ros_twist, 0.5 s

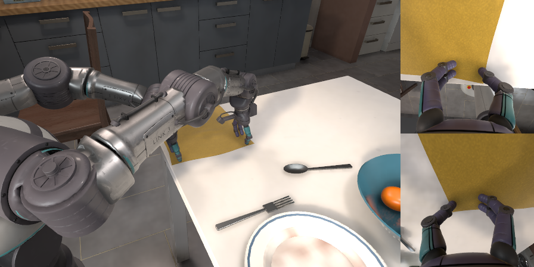R 484 -294 762, 12 -8 -99, 72 69 3, 30, tips 0 -21 96, 8 20 97, -8 20 97. L 350 -150 762, 18 -12 -98, -73 -69 -5, 30, tips 0 21 96, 8 -20 97, -8 -20 97. Camera -131 -426 1220, 75 32 -58, 38 -92 -2

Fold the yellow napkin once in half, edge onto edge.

right_twist: {linear: {x: 0.000, y: 0.000, z: 0.000}, angular: {x: 0.00, y: 0.00, z: 0.00}}
right_gripper: {position: 0.007}
right_thumb: {thumb_x: 0.000, thumb_y: 0.024, thumb_z: -0.006}
right_index: {index_x: 0.000, index_y: -0.022, index_z: -0.004}
right_middle: {middle_x: 0.000, middle_y: -0.022, middle_z: -0.004}
left_twist: {linear: {x: 0.000, y: 0.000, z: 0.000}, angular: {x: 0.00, y: 0.00, z: 0.00}}
left_gripper: {position: 0.008}
left_thumb: {thumb_x: 0.000, thumb_y: -0.023, thumb_z: -0.005}
left_index: {index_x: 0.000, index_y: 0.023, index_z: -0.004}
left_middle: {middle_x: 0.000, middle_y: 0.019, middle_z: -0.004}
